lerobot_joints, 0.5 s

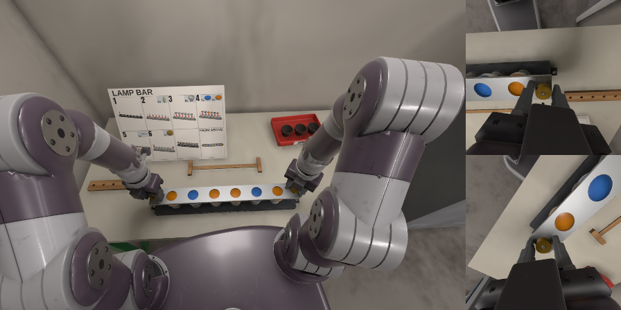R joints 23 -3 33 133 0 16 -157, 258 -274 108, 1 -1 -100, 72 70 0, 38. L joints 1 3 34 122 0 22 157, 322 193 106, 0 0 -100, 36 93 0, 38. Torso joints 729. Base. Camera 11 -14 743, 55 -10 -83, -19 -98 0
{"right_j1.pos": 23.3, "right_j2.pos": -2.6, "right_j3.pos": 32.7, "right_j4.pos": 133.5, "right_j5.pos": -0.2, "right_j6.pos": 15.8, "right_j7.pos": -157.5, "right_grip.pos": 40, "left_j1.pos": 1.1, "left_j2.pos": 2.6, "left_j3.pos": 33.6, "left_j4.pos": 122.2, "left_j5.pos": 0.4, "left_j6.pos": 21.6, "left_j7.pos": 157.3, "left_grip.pos": 40, "t1.pos": 729.2, "forward.pos": 0.0, "left.pos": 0.0, "turn_left.pos": 0.0}

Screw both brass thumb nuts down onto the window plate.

{"right_j1.pos": 23.4, "right_j2.pos": -2.6, "right_j3.pos": 32.8, "right_j4.pos": 133.5, "right_j5.pos": -0.3, "right_j6.pos": 15.8, "right_j7.pos": -155.6, "right_grip.pos": 0, "left_j1.pos": 1.1, "left_j2.pos": 2.8, "left_j3.pos": 33.6, "left_j4.pos": 122.0, "left_j5.pos": 0.3, "left_j6.pos": 21.7, "left_j7.pos": 155.5, "left_grip.pos": 0, "t1.pos": 729.3, "forward.pos": 0.1, "left.pos": 0.0, "turn_left.pos": 0.0}
